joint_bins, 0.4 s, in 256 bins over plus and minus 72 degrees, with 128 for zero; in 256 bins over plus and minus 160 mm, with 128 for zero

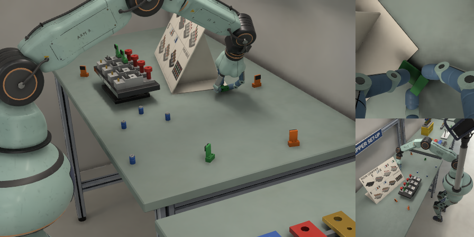R joints -5 54 62 34 60 76, 632 179 24, 0 50 -87, 1 -87 -50, 22, tips 0 -15 143, 19 7 145, -20 7 145. Torso joints 285. Base. Camera -128 -1337 724, 33 84 -43, 92 -39 -6

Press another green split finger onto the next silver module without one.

128 125 128 127 131 130 13 128 128 128 128 128 128 128 128 128 128 128 128 128
